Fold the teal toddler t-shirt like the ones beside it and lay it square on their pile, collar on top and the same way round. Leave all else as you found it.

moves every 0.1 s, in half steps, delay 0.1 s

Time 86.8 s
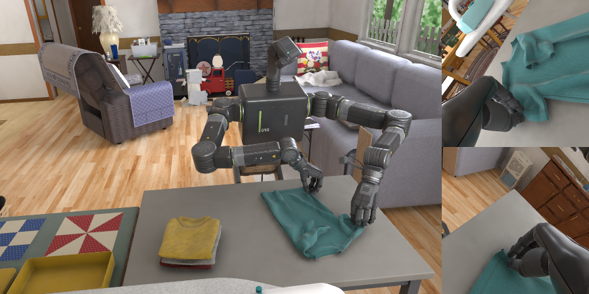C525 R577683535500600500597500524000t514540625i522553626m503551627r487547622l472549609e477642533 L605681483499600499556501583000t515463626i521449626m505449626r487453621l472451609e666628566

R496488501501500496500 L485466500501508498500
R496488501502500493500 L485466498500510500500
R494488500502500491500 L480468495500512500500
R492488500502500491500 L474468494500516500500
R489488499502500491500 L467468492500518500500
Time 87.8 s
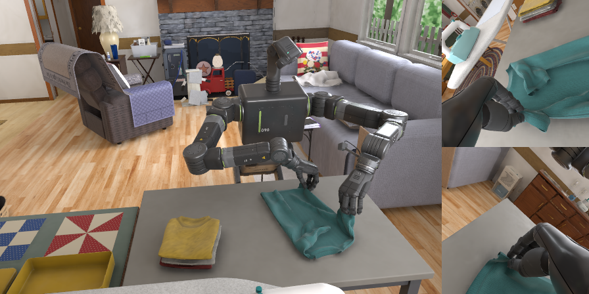C525 R574678535515599504596484524000t514540625i522553626m503551627r487547622l472549609e468646537 L592667479500600500577500564000t515463626i521449626m505449626r487453621l472451609e655625555

R485496500504500491500 L463496491498518501500
R483498498503500489500 L461500492500518500500
R485496498503500489500 L461500492500518500500
R483498498503500489500 L461500492500518500500
R485498498501500489500 L461500492500518500500
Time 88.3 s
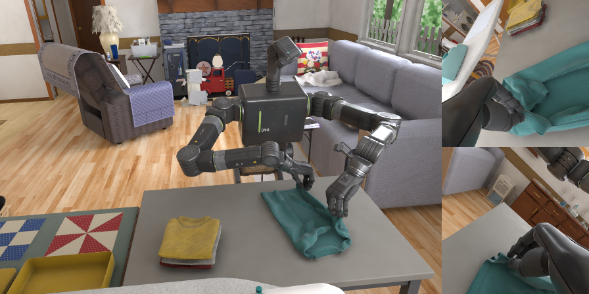C525 R571677534525597506594474523000t514540625i522553626m503551627r487547622l472549609e462650540 L581667476500600500587500549000t515463626i521448626m505449626r487453621l472451609e645626549

R483500498501500489500 L461500492498518501500
R485498498503500489500 L463502493498516501500
R485500498503500489500 L465502493500516500500
R487502499502500491500 L465506493500516500500
R487502499502500491500 L467510492500516500500
